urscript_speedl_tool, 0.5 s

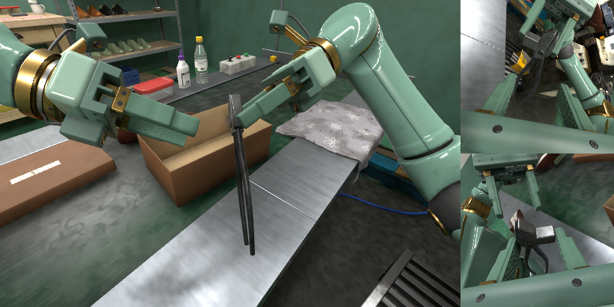R 17 151 282, -80 41 -44, -22 49 84, 49. L -60 145 234, 90 44 8, 38 -66 -65, 58. Head -3 37. Camera 1112, 0 61 80, 100 0 0

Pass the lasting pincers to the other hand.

speedl(in_tool([0.002, -0.016, 0.018, 0.33, -0.03, 0.03]), a=5) # right
rq_move(164) # right
speedl(in_tool([0.004, 0.003, 0.012, -0.07, 0.04, 0.10]), a=5) # left
rq_move(113) # left
set_head([0.00, 0.00])
